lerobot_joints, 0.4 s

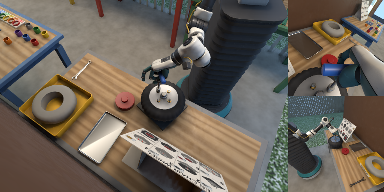R joints 18 15 92 -29 -93 90, 486 -451 211, 30 -13 -94, -7 -99 12, 4, tips 22 55 113, 21 41 81, 4 106 126, -9 38 64, -22 38 53. Torso joints 462. Base. Camera 961 -440 887, -51 -7 -86, -13 99 -1
{"j1.pos": 18.4, "j2.pos": 15.4, "j3.pos": 91.9, "j4.pos": -29.4, "j5.pos": -92.9, "j6.pos": 89.9, "grip.pos": 4, "thumb_x.pos": 21.5, "thumb_y.pos": 54.7, "thumb_z.pos": 113.3, "index_x.pos": 21.1, "index_y.pos": 40.8, "index_z.pos": 80.7, "middle_x.pos": 3.9, "middle_y.pos": 105.9, "middle_z.pos": 125.5, "ring_x.pos": -9.4, "ring_y.pos": 37.5, "ring_z.pos": 63.9, "little_x.pos": -22.0, "little_y.pos": 38.4, "little_z.pos": 53.3, "t1.pos": 462.3, "forward.pos": 0.0, "left.pos": 0.0, "turn_left.pos": 0.0}

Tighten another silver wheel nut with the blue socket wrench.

{"j1.pos": 20.1, "j2.pos": 15.8, "j3.pos": 93.8, "j4.pos": -29.0, "j5.pos": -96.2, "j6.pos": 87.2, "grip.pos": 0, "thumb_x.pos": 19.1, "thumb_y.pos": 72.0, "thumb_z.pos": 102.5, "index_x.pos": 20.0, "index_y.pos": 35.8, "index_z.pos": 80.0, "middle_x.pos": 3.9, "middle_y.pos": 105.5, "middle_z.pos": 125.5, "ring_x.pos": -9.1, "ring_y.pos": 38.7, "ring_z.pos": 60.4, "little_x.pos": -21.0, "little_y.pos": 36.5, "little_z.pos": 52.6, "t1.pos": 462.3, "forward.pos": 0.1, "left.pos": 0.0, "turn_left.pos": 0.0}
